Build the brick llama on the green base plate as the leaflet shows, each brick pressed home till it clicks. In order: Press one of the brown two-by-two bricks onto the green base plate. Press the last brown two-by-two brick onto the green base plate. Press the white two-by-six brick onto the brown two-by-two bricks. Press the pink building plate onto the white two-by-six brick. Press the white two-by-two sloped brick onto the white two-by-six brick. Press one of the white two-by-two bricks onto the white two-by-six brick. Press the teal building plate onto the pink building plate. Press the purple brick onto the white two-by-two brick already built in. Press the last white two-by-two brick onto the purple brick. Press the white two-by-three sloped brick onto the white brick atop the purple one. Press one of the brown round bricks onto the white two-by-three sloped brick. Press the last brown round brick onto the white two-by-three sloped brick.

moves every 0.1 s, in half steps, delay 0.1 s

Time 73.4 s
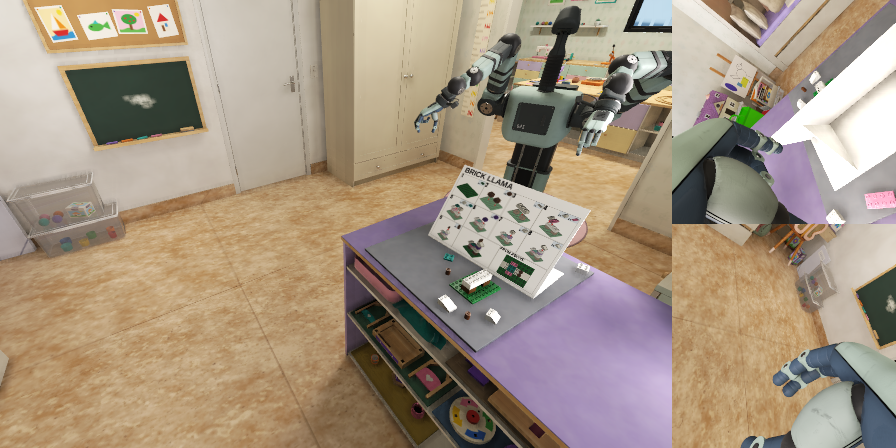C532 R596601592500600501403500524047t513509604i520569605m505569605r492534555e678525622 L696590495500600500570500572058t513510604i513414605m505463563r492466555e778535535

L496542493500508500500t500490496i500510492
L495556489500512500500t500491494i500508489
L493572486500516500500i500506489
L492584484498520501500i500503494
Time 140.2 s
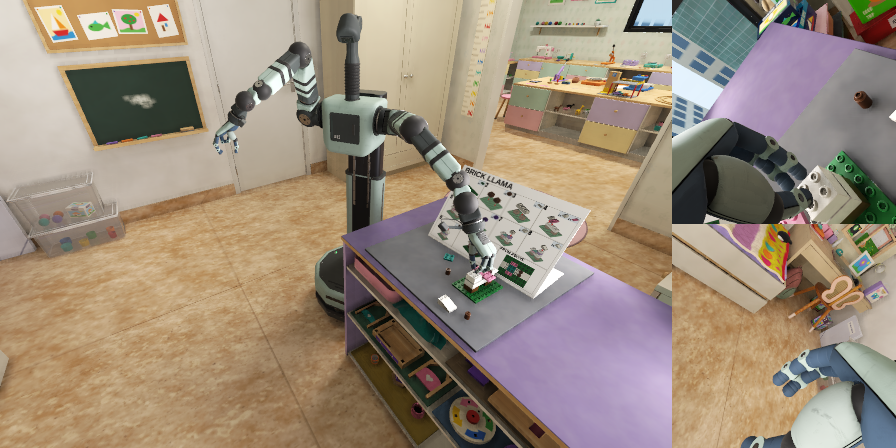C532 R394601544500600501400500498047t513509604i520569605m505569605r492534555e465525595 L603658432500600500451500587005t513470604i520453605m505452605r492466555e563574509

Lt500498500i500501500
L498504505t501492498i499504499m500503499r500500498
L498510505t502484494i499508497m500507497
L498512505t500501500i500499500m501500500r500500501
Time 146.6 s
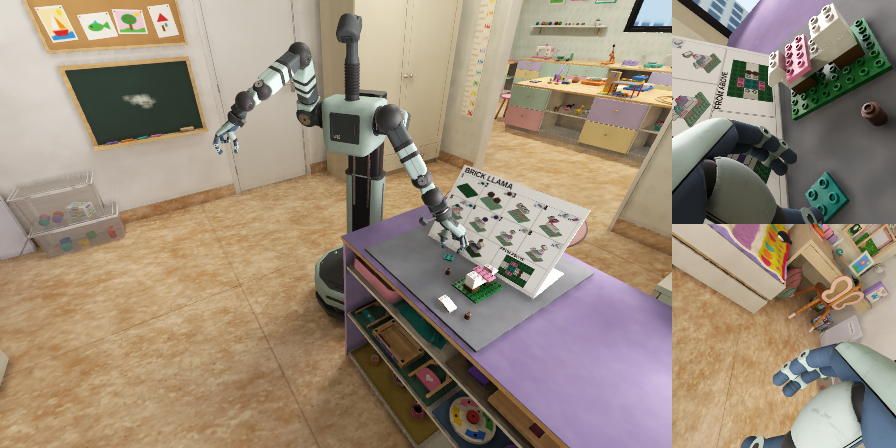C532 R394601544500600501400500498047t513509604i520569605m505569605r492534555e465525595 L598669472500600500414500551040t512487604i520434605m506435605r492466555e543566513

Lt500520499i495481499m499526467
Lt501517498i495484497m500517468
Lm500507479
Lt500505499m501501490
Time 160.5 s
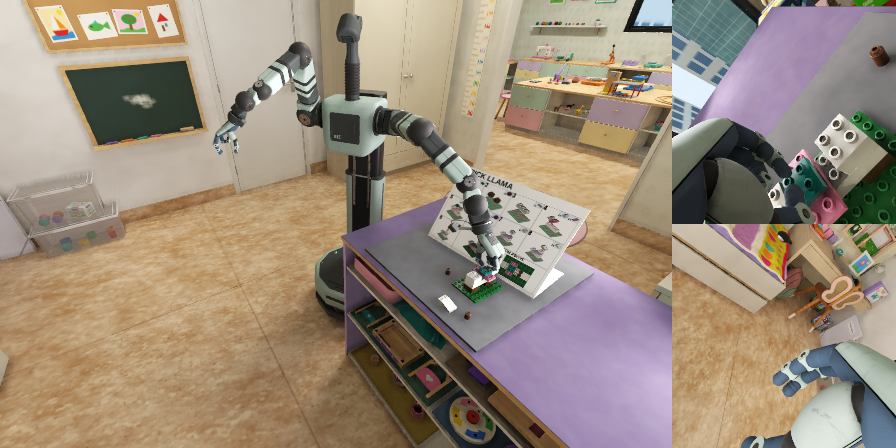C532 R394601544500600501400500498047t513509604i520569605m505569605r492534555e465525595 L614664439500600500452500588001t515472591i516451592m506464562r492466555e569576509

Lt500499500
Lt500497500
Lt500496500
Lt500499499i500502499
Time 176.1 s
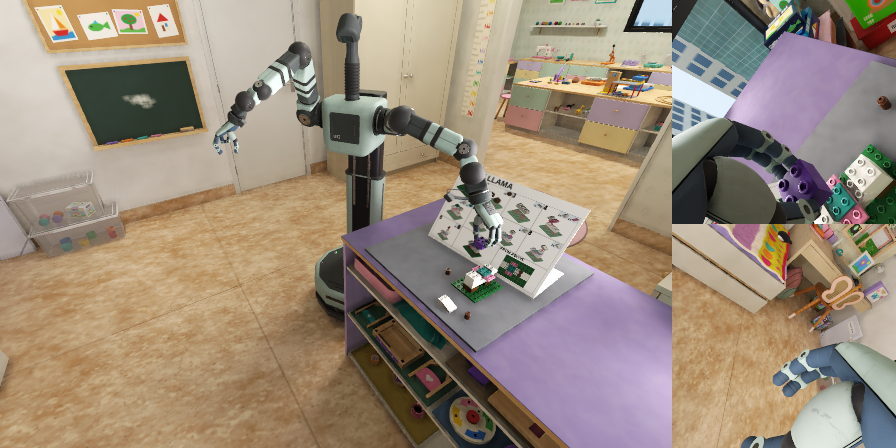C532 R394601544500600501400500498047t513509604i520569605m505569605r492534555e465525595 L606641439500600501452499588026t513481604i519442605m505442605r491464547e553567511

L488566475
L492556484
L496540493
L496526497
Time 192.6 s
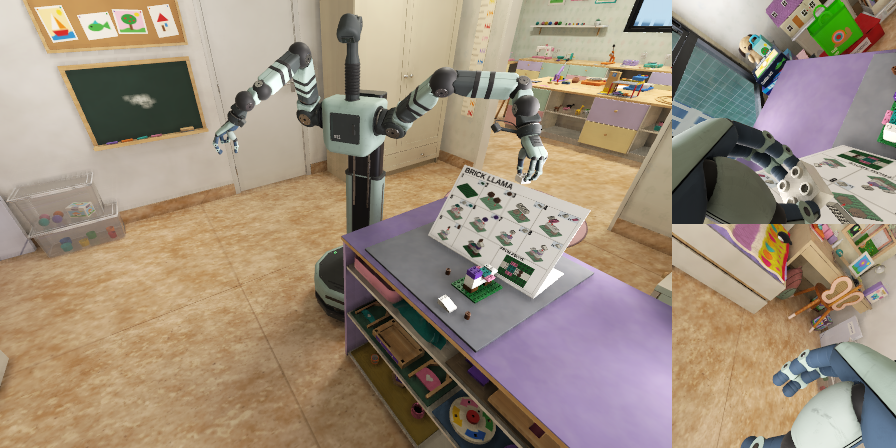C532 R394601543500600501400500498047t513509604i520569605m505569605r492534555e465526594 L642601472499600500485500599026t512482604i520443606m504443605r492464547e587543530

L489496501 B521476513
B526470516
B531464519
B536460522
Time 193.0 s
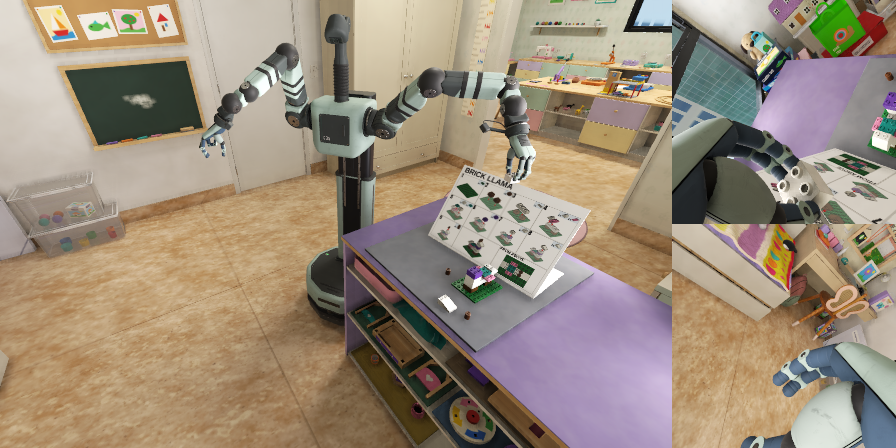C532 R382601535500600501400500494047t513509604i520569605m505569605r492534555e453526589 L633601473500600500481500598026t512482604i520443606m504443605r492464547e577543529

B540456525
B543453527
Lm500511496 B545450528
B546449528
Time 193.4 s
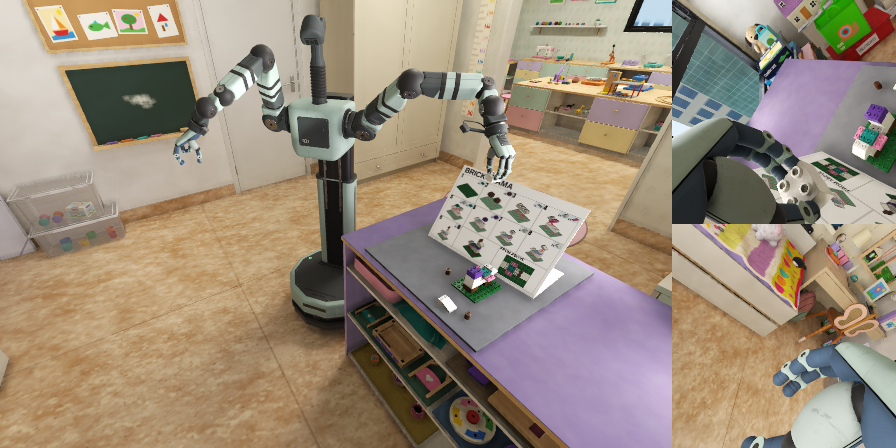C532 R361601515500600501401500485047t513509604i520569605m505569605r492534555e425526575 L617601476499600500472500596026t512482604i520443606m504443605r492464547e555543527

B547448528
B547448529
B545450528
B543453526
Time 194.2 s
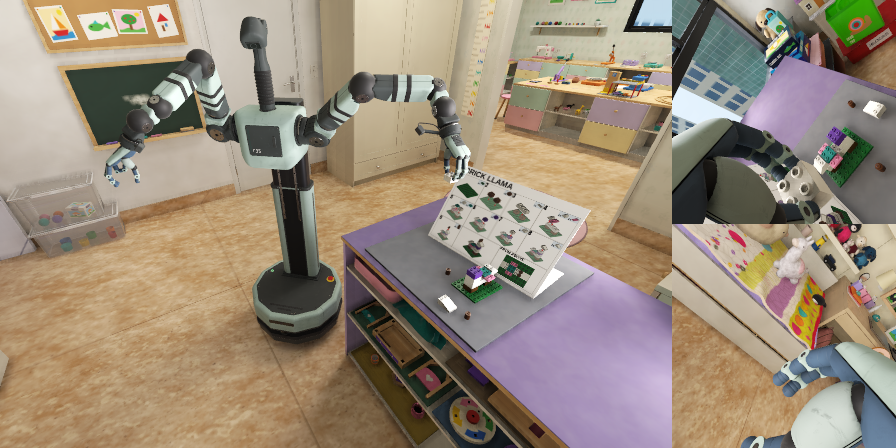C532 R329601478500600501404500471047t513509604i520569605m505569605r492534555e386526548 L587601477500600500458500591026t512482604i520443606m505443605r492464547e521543519

B521476514
B515482510
B509489506
hold
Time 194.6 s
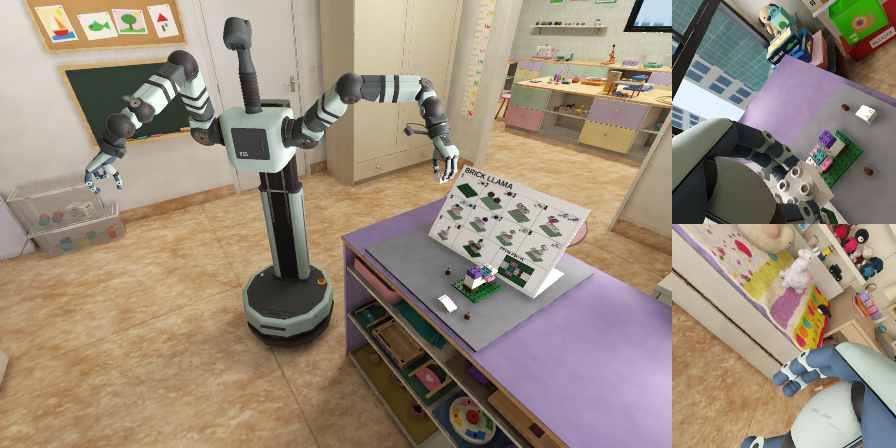C532 R321601468500600501406500467047t513509604i520569605m505569605r492534555e374526539 L580601477500600500455500589026t512482604i520443606m505443605r492464547e511543516

hold
B500500500
B503500501
B509501504
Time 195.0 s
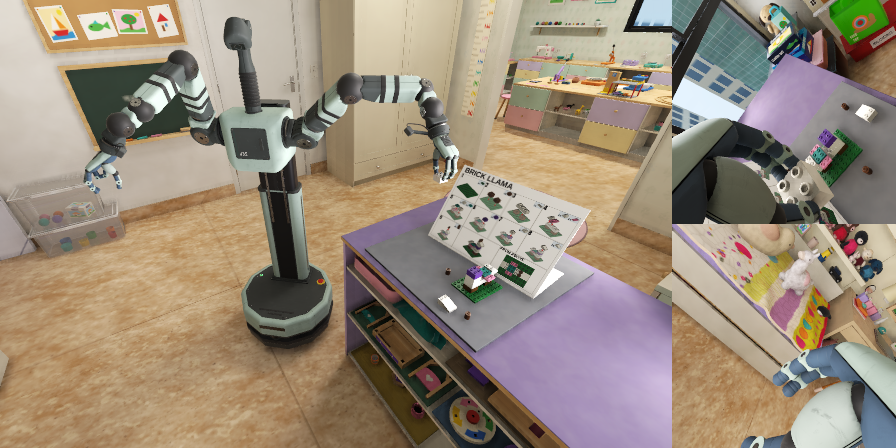C532 R323600469499600500406500467047t513509604i520569605m505569605r492534555e374526539 L581601478499600500455500589026t512482604i520443606m505443605r492464547e511543516

B518502507
B528502511
B536503514
B543505517
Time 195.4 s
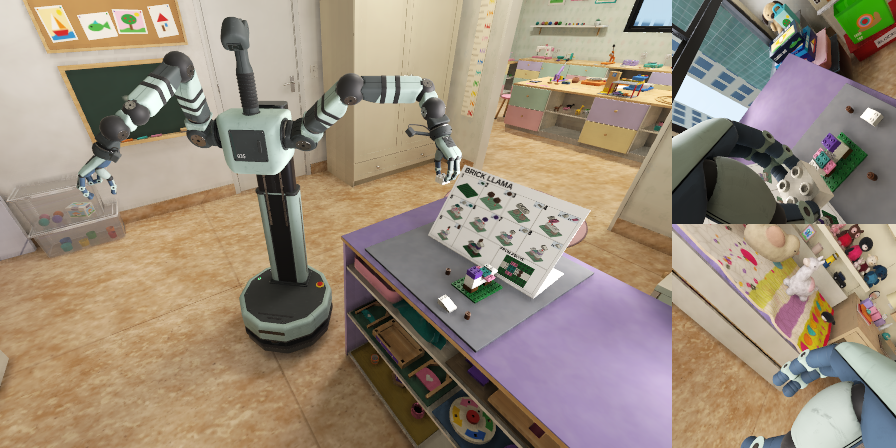C532 R324601457500600500406500465047t513509604i520569605m505569605r492534555e374526530 L582601473500600500453500588026t512482604i520443606m505443605r492464547e511543510

B547506519
B550506521
B554506522
B554505521
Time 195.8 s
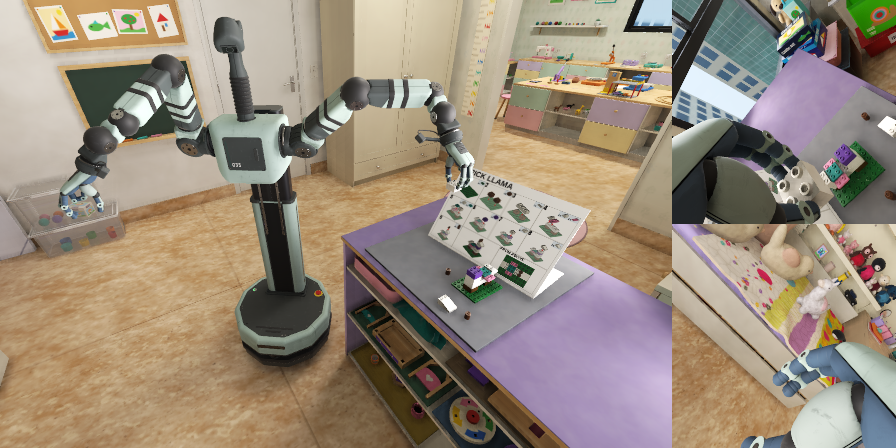C532 R331601430500600501409500459047t513509604i520569605m505569605r492534555e376526508 L587601461499600500447500585026t512482604i520443606m505443605r492464547e514543495

B553505521
B550506520
B546506519
B539504516
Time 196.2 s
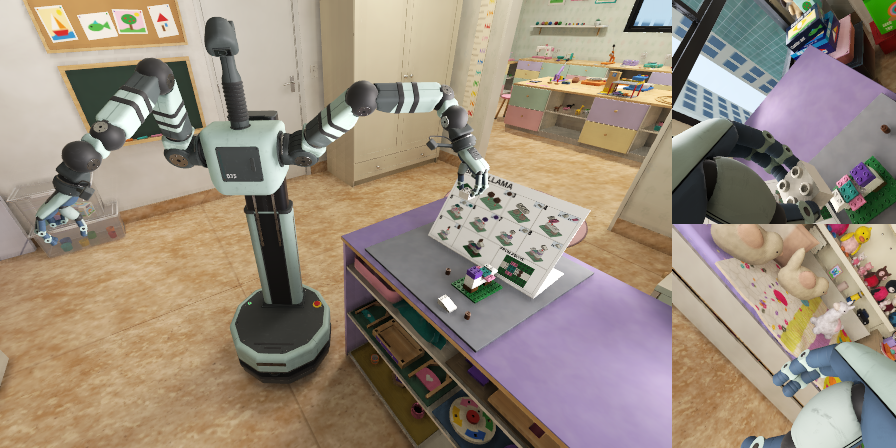C532 R340601399500600501412500453047t513509604i520569605m505569605r492534555e380526477 L593601447500600500442500581026t512482604i520443606m505443605r492464547e519543475

B532503513
B525503510
B516502507
B507500503
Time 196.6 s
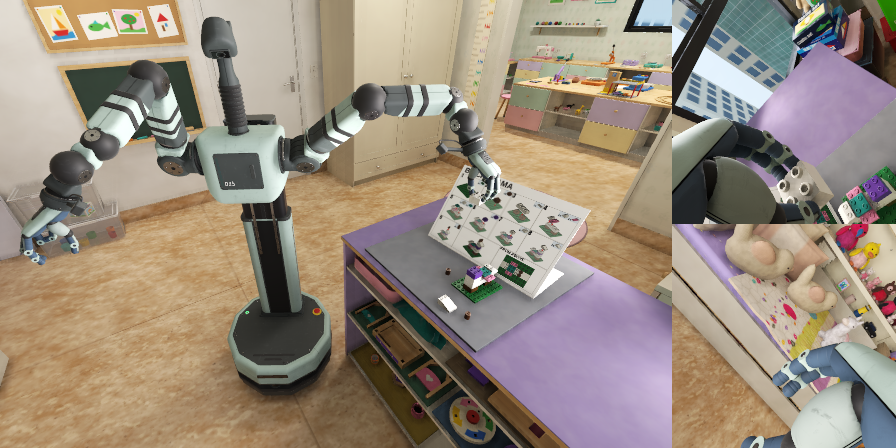C532 R345601386500600501413500450047t513509604i520569605m505569605r492534555e382525466 L597601442500600500439500579026t512482604i520443606m505443605r492464547e521543468

hold
hold
hold
hold
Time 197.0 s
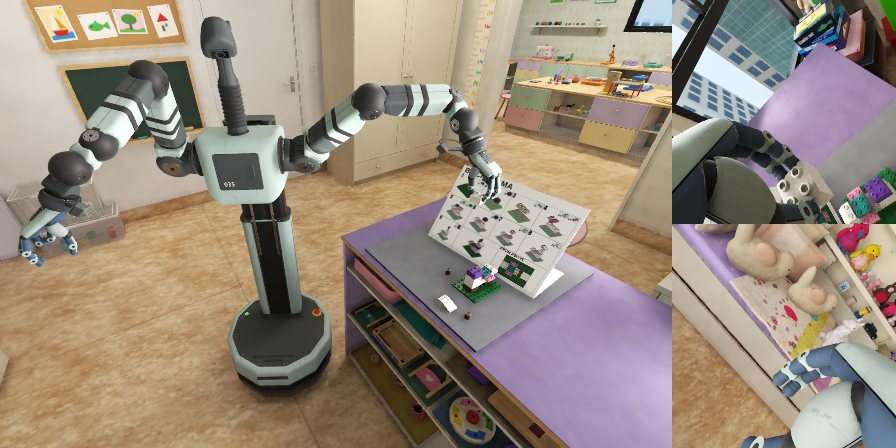C532 R345601386500600500413500450047t513509604i520569605m505569605r492534555e383525464 L597601443500600500439500579026t512482604i520443606m505443605r492464547e521543467

hold
L499512498
L501524497500502500500
L505540496500504500500t504474491i498515495m500510497
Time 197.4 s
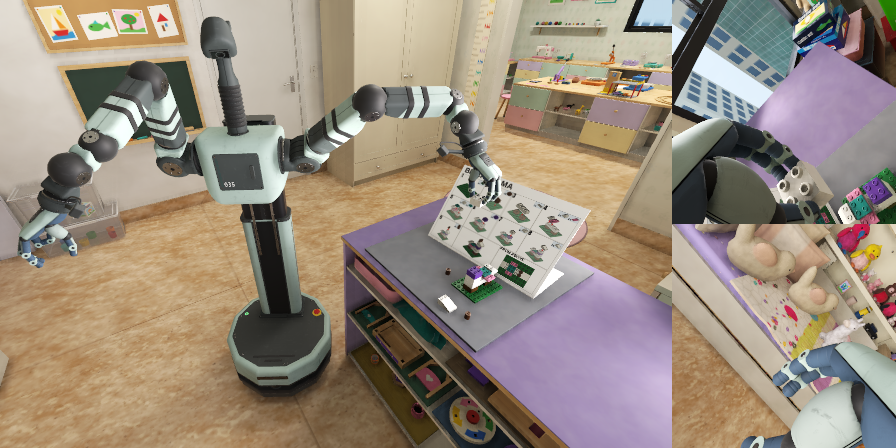C532 R345601385500600501413500450047t513509604i520569605m505569605r492534555e383526464 L597603441499600500439499579026t512482604i520443606m505443605r492464547e521543467

L506554490499506498500
L510572484499508498500
L513586480500508500500
L513594476500508500500
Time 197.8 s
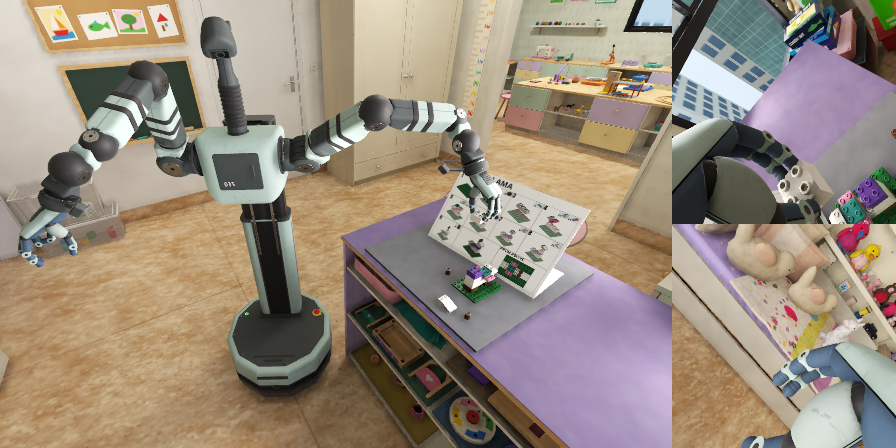C532 R345601385500600500413500450047t513509604i520569605m505569605r492534555e383526464 L599617438500600500443500582026t513481604i520443606m505443605r492464547e525549464

L510600475499510498500
L507594479499510498500
L507586483500508500500
L508574489
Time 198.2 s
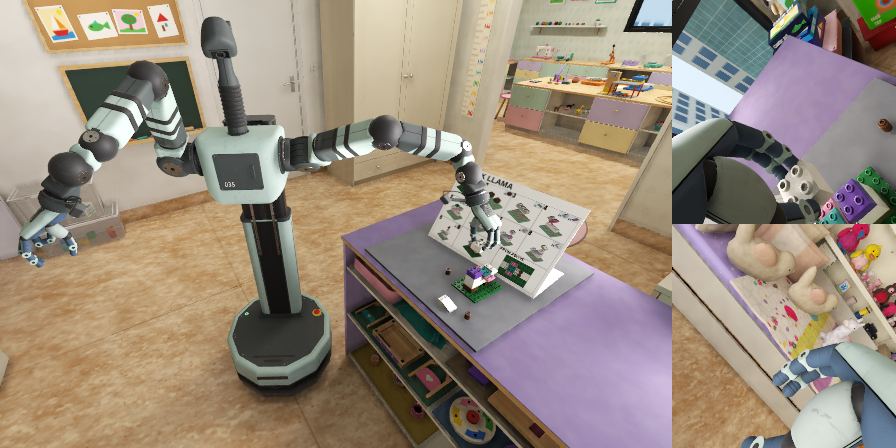C532 R345601385500600500413500450047t513509604i520569605m505569605r492534555e383526464 L602638433500600501449499586026t514481604i520443606m505443605r492464547e532562463

L505560493497502499500
L501542497
L498528501
L498512501
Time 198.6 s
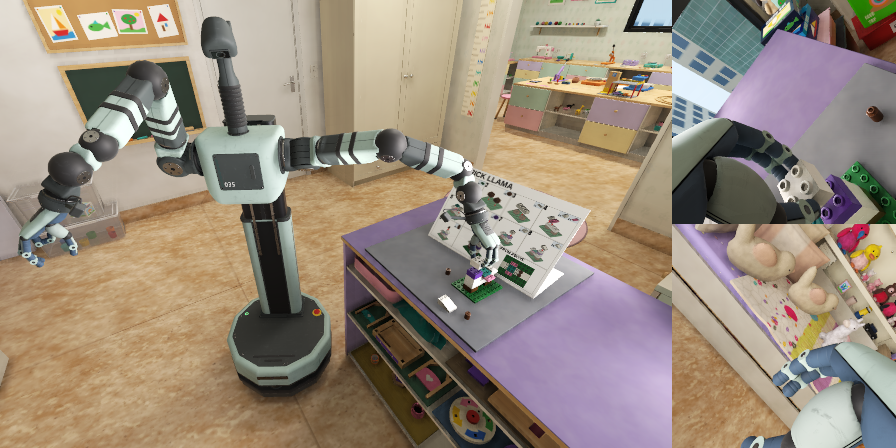C532 R345601385500600500413500450047t513509604i520569605m505569605r492534555e383526464 L603650431500600500451500587026t514481604i520443606m505443605r492464547e536571464

Lt502475491m500511496
hold
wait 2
L495504507500502500500
L494508510500504500500
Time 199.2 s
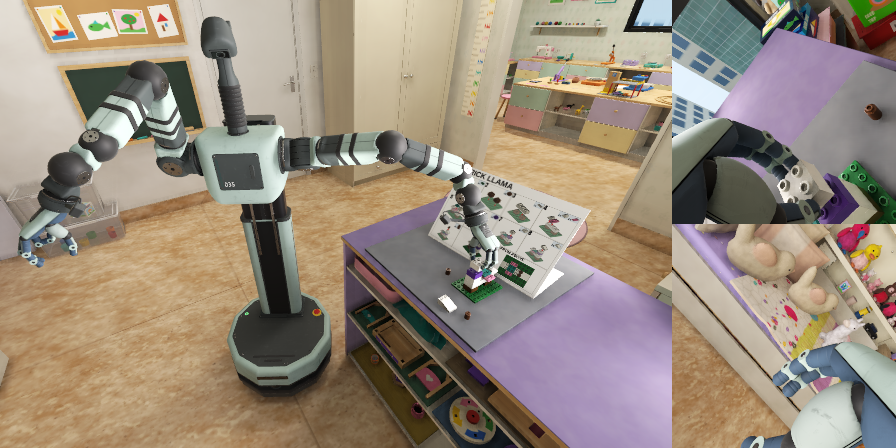C532 R345601385500600500413500450047t513509604i520569605m505569605r492534555e383526464 L604651431500600500451500587026t513481604i520443606m505443605r492464547e536572464

L495508509
L497504504500502500500
L497502504
L497502504
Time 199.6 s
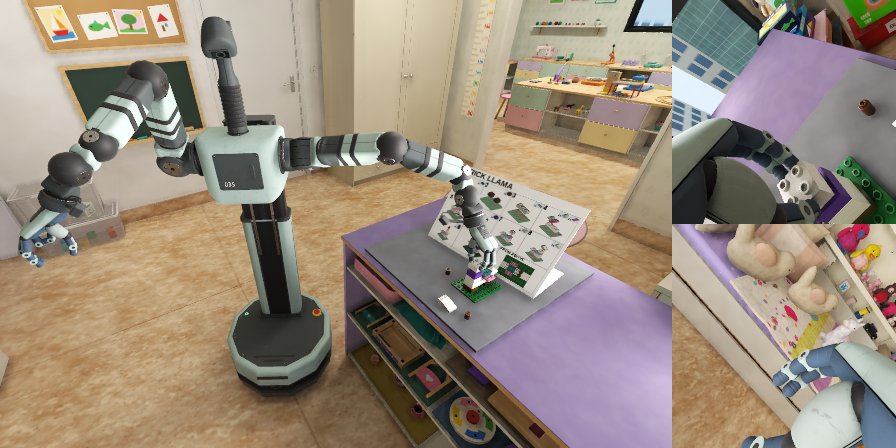C532 R345601385500600500413500450047t513509604i520569605m505569605r492534555e383526464 L603653432500600500452500588026t513481604i520443606m505443605r492464547e537573464

hold
Lt501475492
hold
hold
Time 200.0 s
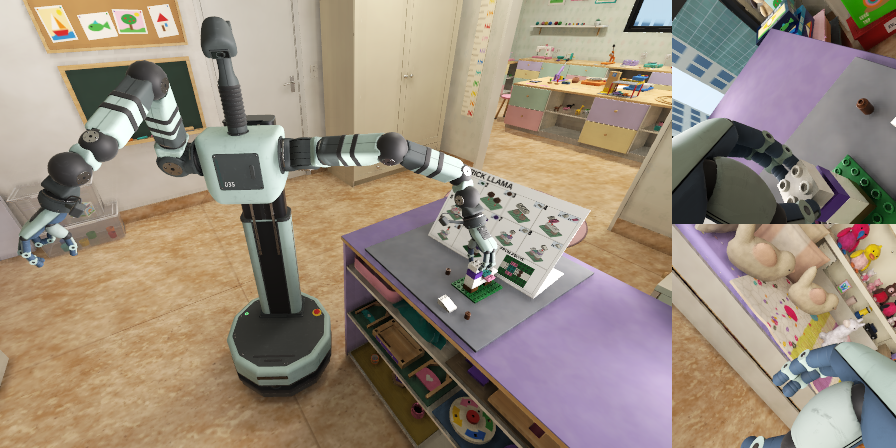C532 R345601385500600500413500450047t513509604i520569605m505569605r492534555e383526464 L603654432500600500453500588026t513481604i520443606m505443605r492464547e537574465

L497496499498498501500
L497496499497496499500
L497500499
L496502500
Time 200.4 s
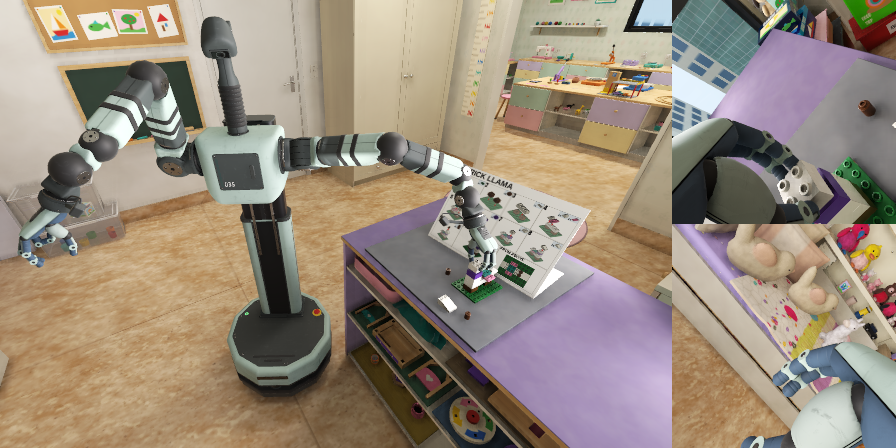C532 R345601385500600500413500450047t513509604i520569605m505569605r492534555e383526464 L603654432500600499451501587026t512481604i520443605m505443605r492464547e537574464

L496504502
L496506502
L497508504
L497512504
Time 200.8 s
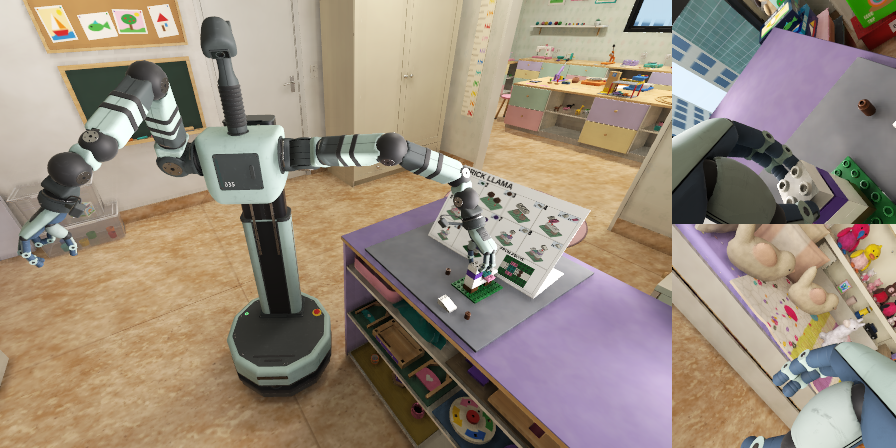C532 R345601385500600500413500450047t513509604i520569605m505569605r492534555e383526464 L603655432500600499451501587026t512481604i520443605m505443605r492464547e537574464

L497516504
L499520503
L497518504
Li499513496m500512495
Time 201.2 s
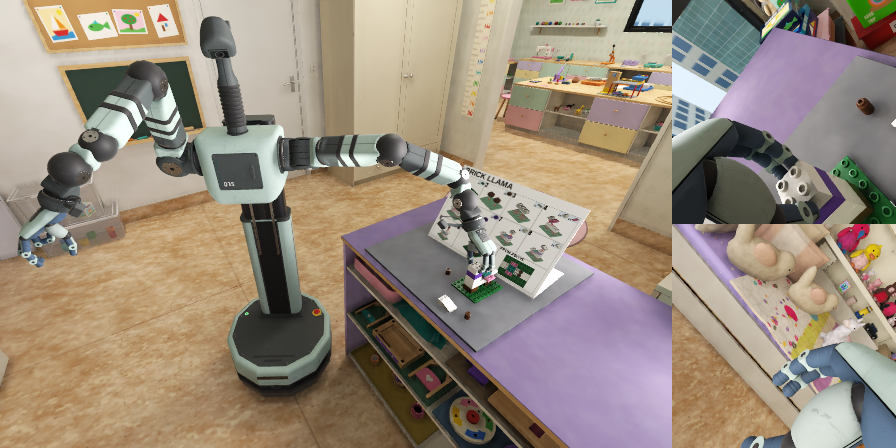C532 R344601385500600500413500450047t513509604i520569605m505569605r492534555e383526464 L603656432501600498451502587025t512482604i519444605m505443605r492464547e537575464

L497512504
L497508504
L497502504
R499498503 L497498504
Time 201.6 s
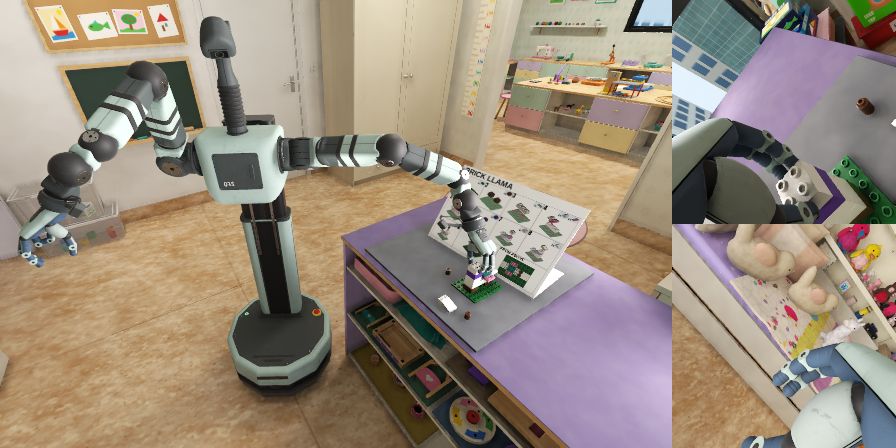C532 R345601385500600500413500450047t513509604i520569605m505569605r492534555e383526464 L603656432500600499451501587025t512482604i520443605m505443605r492464547e537575464

L497498504
hold
hold
L497496504t501487497i499507498m500506498
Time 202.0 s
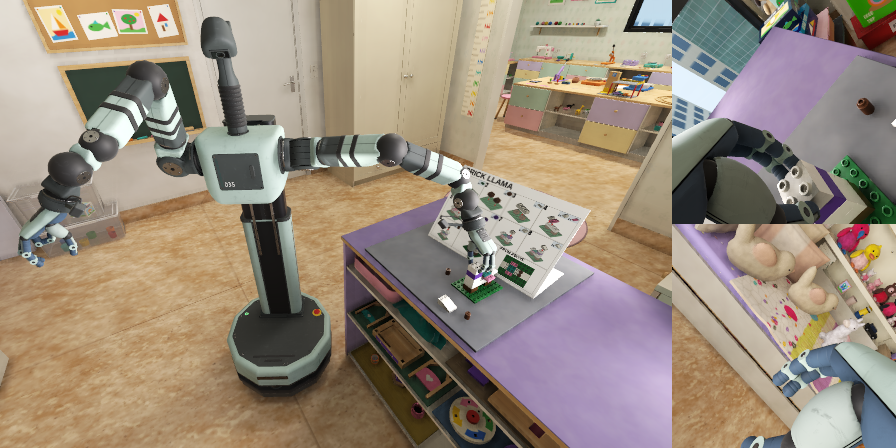C532 R345601385500600501413500450047t513509604i520569605m505569605r492534555e383526464 L603656432500600499451501587026t512482604i520443605m506443605r492464547e537574464

Lt501500500i500501500m500501500
L496494502t500501500i500499500m500499500
L496492502
L498490501t500499500i500499500m500499500
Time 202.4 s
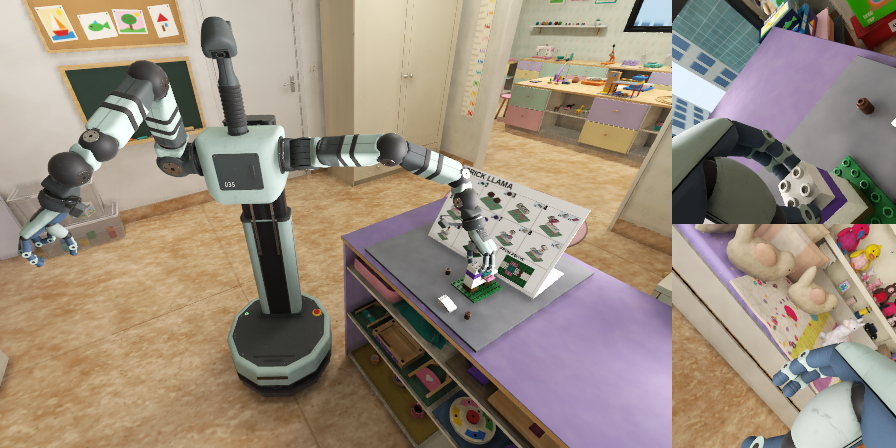C532 R345601385500600500413500450047t513509604i520569605m505569605r492534555e383526464 L603655432500600499451501587030t512484604i520442605m506442605r492464547e537574464

L497486504t500500499i500499500m500499500
L497478504t500504500i500495500m500495500
L496470502500498500500t500507500i500491500m500492500r500501504
L492466497500490500500t500507501i500490500m500491500r500502505
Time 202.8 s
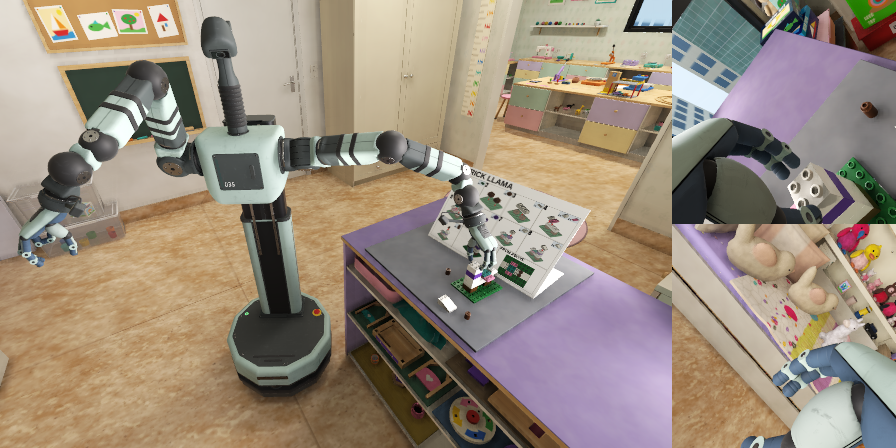C532 R345601385500600500413500450047t513509604i520569605m505569605r492534555e383526464 L603651432500600499451501587038t512487604i520437606m506437605r492465548e536571464

L487466491500480500500r500502506
L481476485500466500500r500501505e458470451
L479490484501456502500
L475502481501452502500
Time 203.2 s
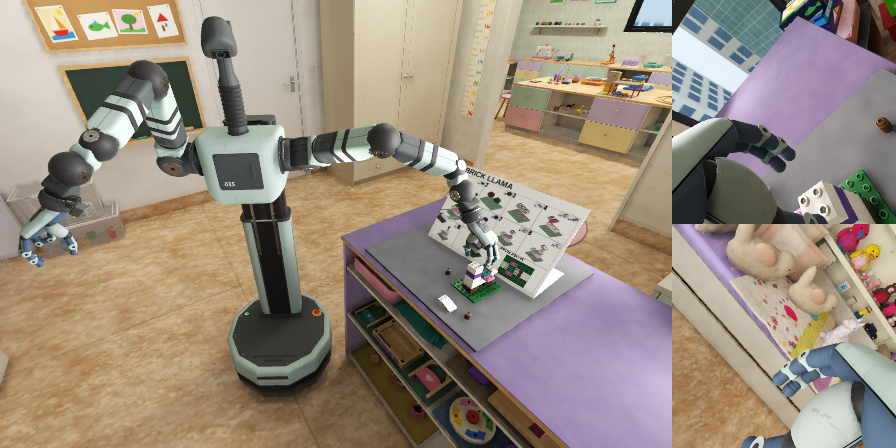C532 R345601385500600500413500450047t513509604i520569605m505569605r492534555e383526464 L600647429500600499435501576048t512492605i520431606m506431605r492467554e530566458

L470508479502448499500t500499500
L468512480502446499500
L465512479500446500500
L462514481500446500500
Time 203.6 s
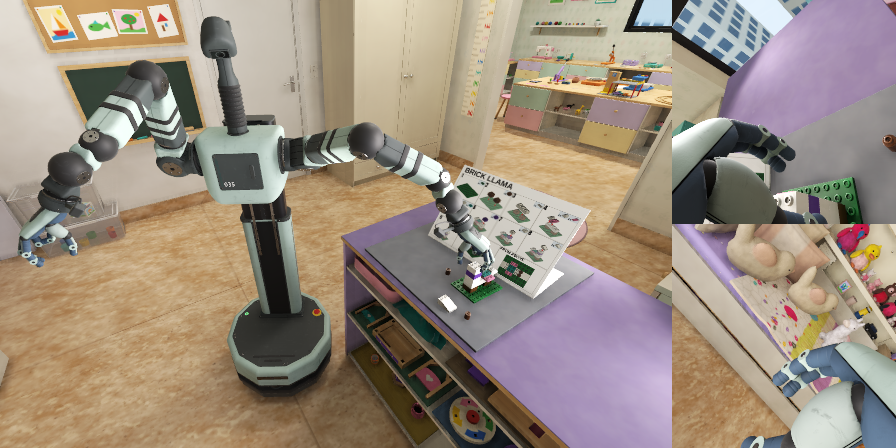C532 R345601385500600500413500450047t513509604i520569605m505569605r492534555e383526464 L593649424500600499409500541048t512491605i520430606m506431605r492466555e515561444

L462514481502446499500
L463516483502446499500
L463516485500446500500
L467518487500446500500
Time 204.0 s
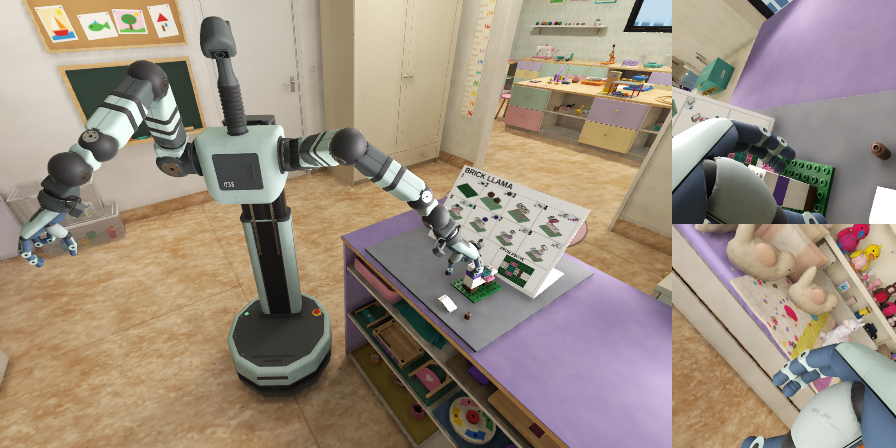C532 R345601385500600501413500450047t513509604i520569605m505569605r492534555e383525464 L585653420500600499400500502048t512491605i520430606m506431605r492466555e505563437

L471522492500446500500
L477526494500450500500
L482530495502456499500
L487536497502462499500
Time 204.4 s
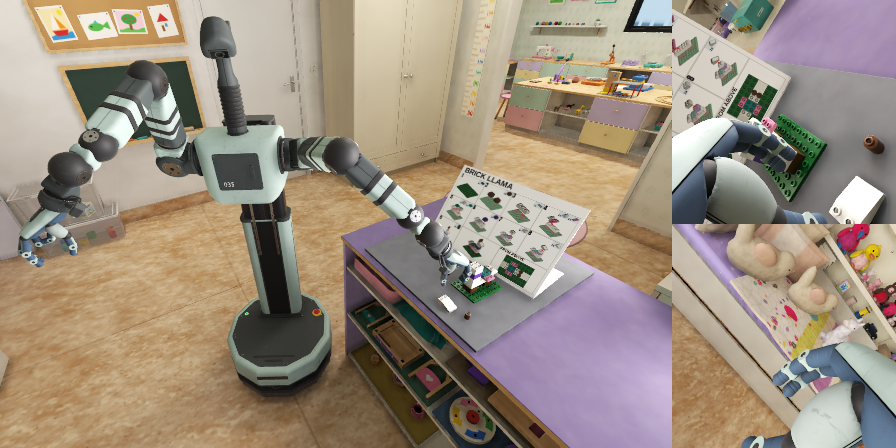C532 R345601385500600500413500450047t513509604i520569605m505569605r492534555e383525464 L581658418500600500405500469048t512491605i520430606m506431605r492466555e502567435

L490540498500470500500
L493534499500482500500
L495526503
L497512504500498500500
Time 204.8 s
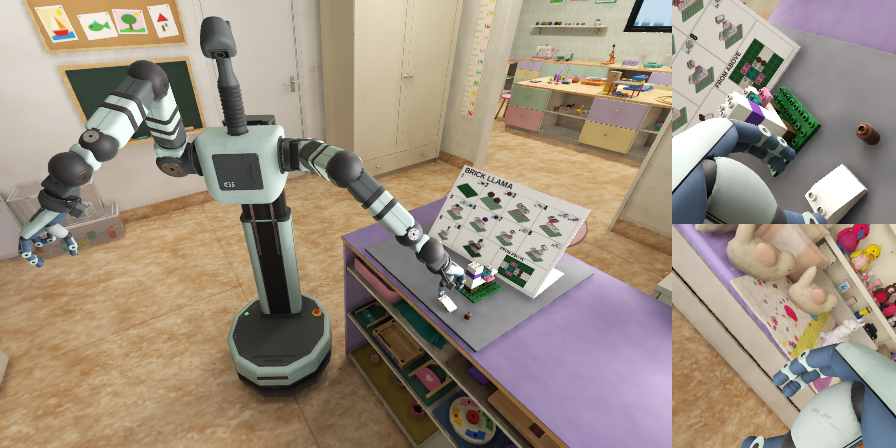C532 R345601385500600501413500450047t513509604i520569605m505569605r492534555e383525464 L579666417500600501413500451048t512491605i520430606m506431605r492466555e504575433

hold
hold
hold
L497508504
L496516506500498500500
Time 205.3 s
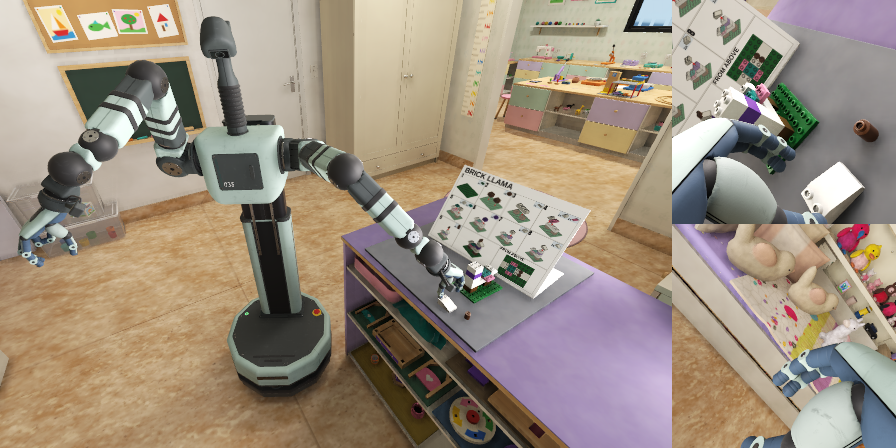C532 R345601385500600500413500450047t513509604i520569605m505569605r492534555e383525464 L579667418500600501413500451048t512491605i520430606m506431605r492466555e505576433

L497518508
L497518508
L499520507
L500522504
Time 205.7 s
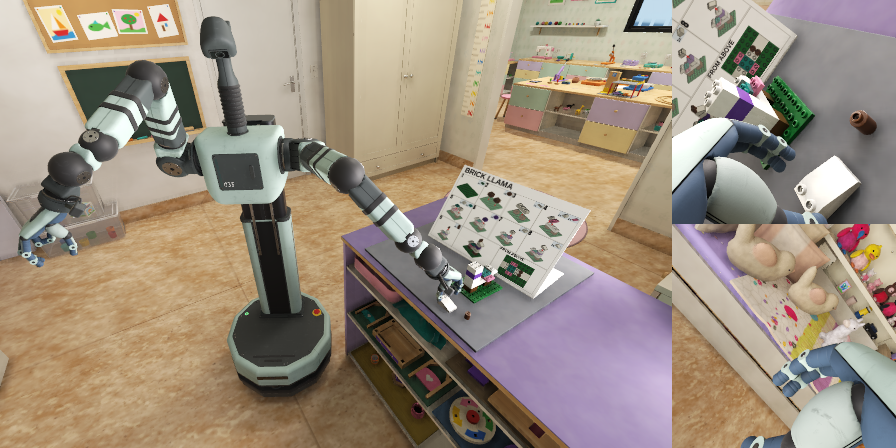C532 R345601385500600500413500450047t513509604i520569605m505569605r492534555e383525464 L579672419500600501413500450048t512491605i520430606m506431605r492466555e505579433

L499520503e498526496
L496516502
L496510502
hold
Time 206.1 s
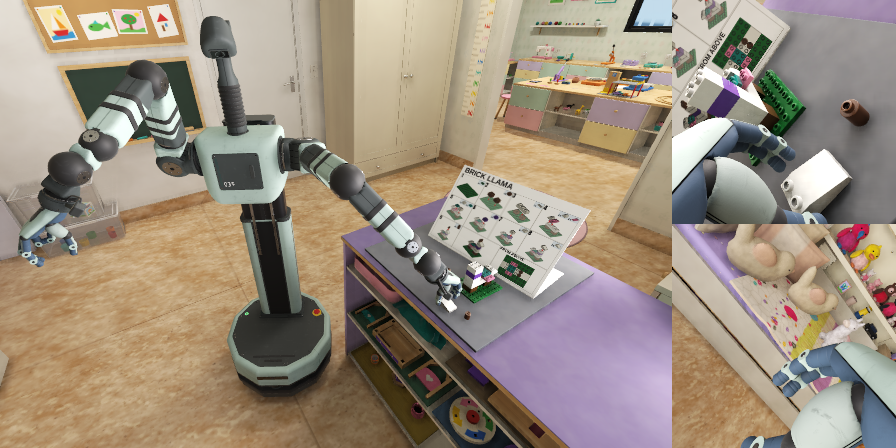C532 R345601385500600500413500450047t513509604i520569605m505569605r492534555e383525464 L579676419500600501413500450048t512491605i520430606m506431605r492466555e505583432

hold
L499498503
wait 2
Lt500499500i500502500m500502500
Lt500496500i500505500m500505500
hold
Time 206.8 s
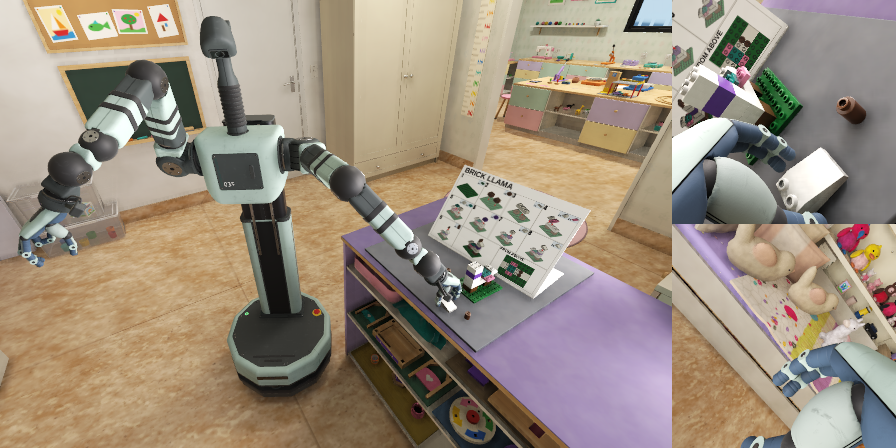C532 R345601385500600500413500450047t513509604i520569605m505569605r492534555e383525464 L579677419500600501413500450047t512491605i520431606m506431605r492466555e506584432

Lt500495500i500505500m500505500
Lt500496500i500506500m500505500
Lt500496500i500506500m500505500
Lt500495500i500506500m500505500
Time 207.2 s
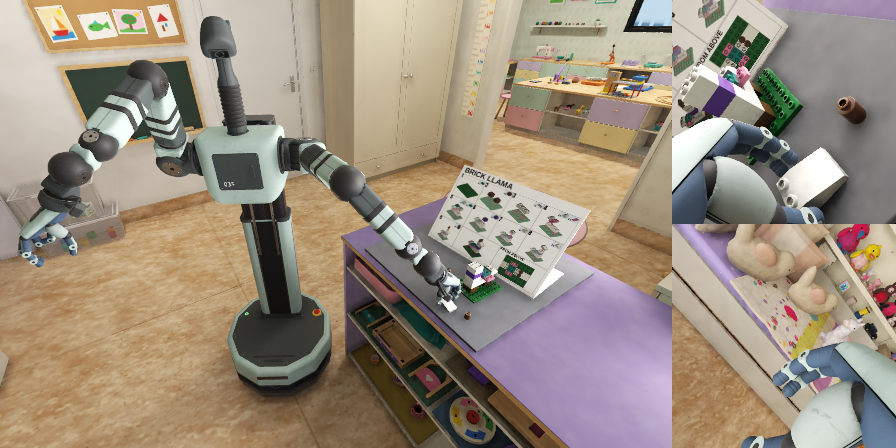C532 R345601385500600500413500450047t513509604i520569605m505569605r492534555e383525464 L579677419500600501413500450036t512486605i520437606m506437605r492466555e506584432

Lt500495500i500506500m500505500
Lt500500499i500506500m500505500
Lt501494499i499503499m499502499
Lt502483496i498506498m499505498r500499498
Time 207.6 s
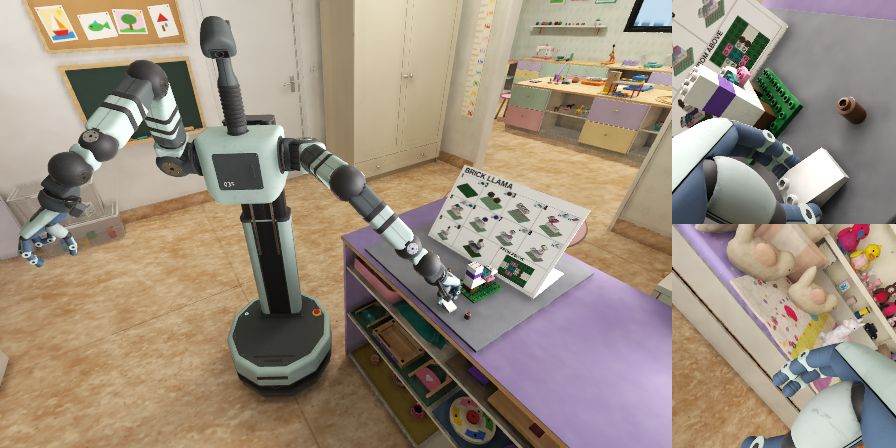C532 R345601385500600500413500450047t513509604i520569605m505569605r492534555e383525464 L579677419500600501413500450029t512484605i521443606m506442606r492466555e506584432

Lt503473492i498510496m499509496r500500497
L496496502t502473492i498513496m500511496
L496484502i499514496m500512495r500500498
L499470503r500500498
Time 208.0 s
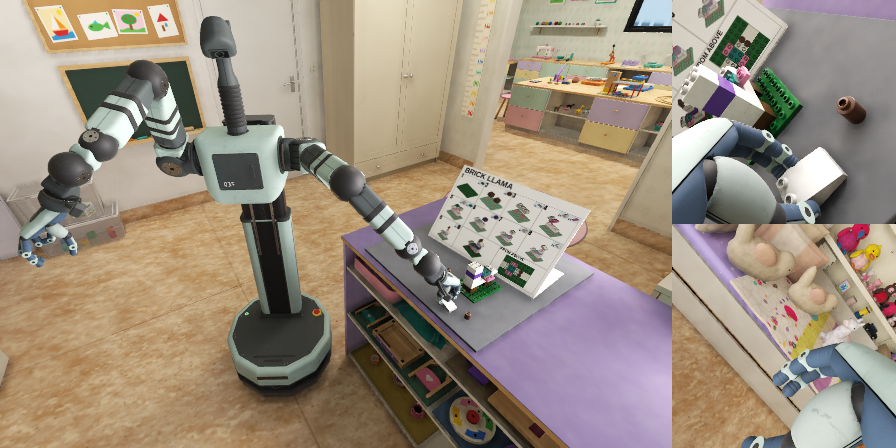C532 R345601385500600500413500450047t513509604i520569605m505569605r492534555e383525464 L579677419500600501413500450026t513481604i520443605m505443605r492466553e506584432

L504456503500508500500r500500498
L508448503500520500500r500500498
L515444504500532500500
L521446507498542501500r500500498
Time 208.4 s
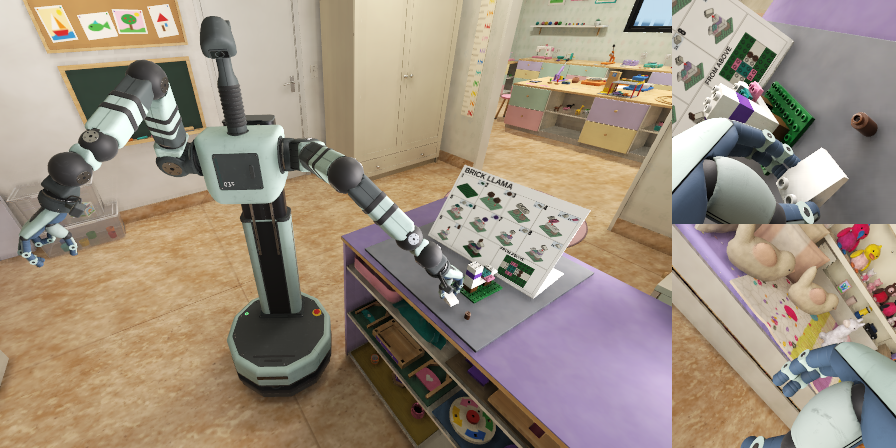C532 R345601385500600501413500450047t513509604i520569605m505569605r492534555e383525464 L580669419500600501410500456026t512482604i521443605m506443605r492466550e504577433

L526450512498550501500
L526452512500554500500
L524454513500554500500r500499499
L522456514500554500500
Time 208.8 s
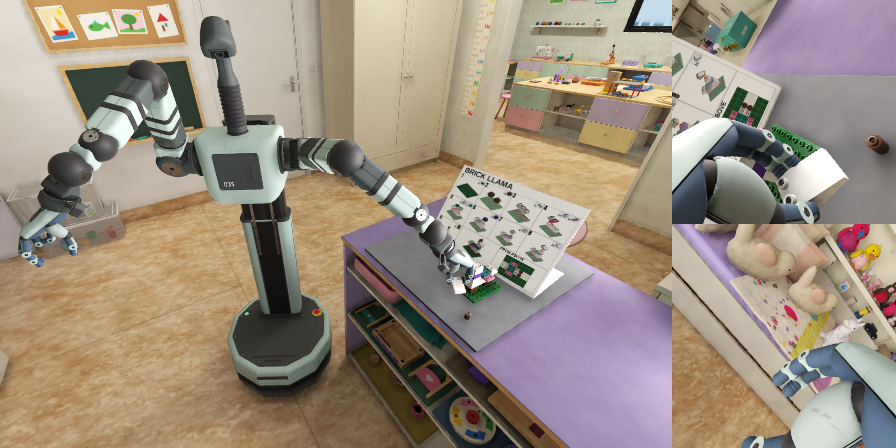C532 R345601385500600500413500450047t513509604i520569605m505569605r492534555e383525464 L586658421500600500400500490026t512482604i521443605m506443605r492466548e505568436

L523458515499554498500
L524462517499554498500e534484528
L525466519498554501500t504474492r500499499e541492533
L526470521500554500500
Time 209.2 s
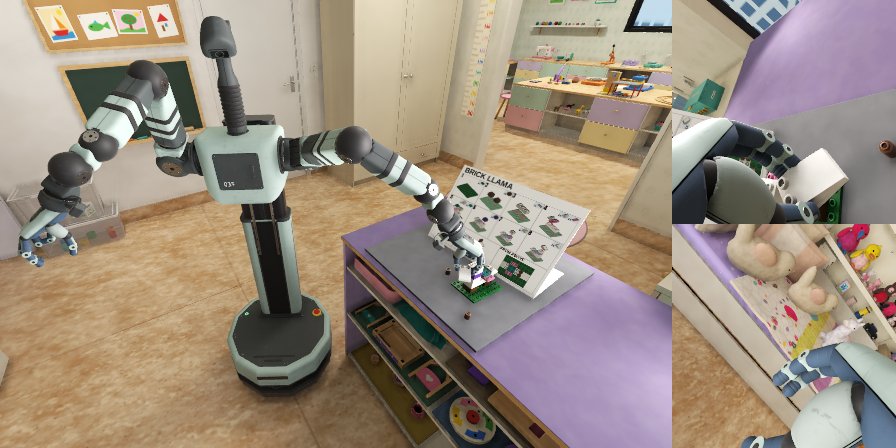C532 R345601385500600501413500450047t513509604i520569605m505569605r492534555e383525464 L591650423501600500405500530026t512482604i521443605m506443605r492465548e511562441

L527474523500554500500
L528476524500556500500
L528482524500552500500
L525488523500546500500
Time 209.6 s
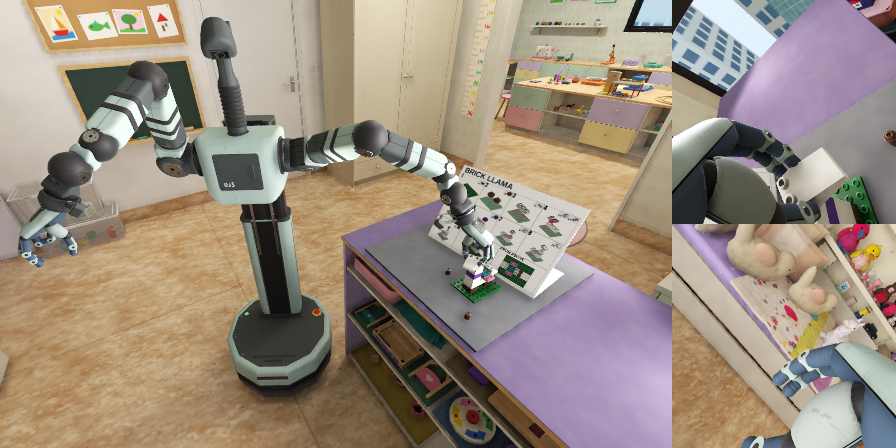C532 R345601385500600500413500450047t513509604i520569605m505569605r492534555e383526464 L598644428500600500425500566026t513482604i521443605m506443605r492464547e522561451

L521498521498540501500
L517510516498532501500
L510518511500518500500
L503520505500508500500
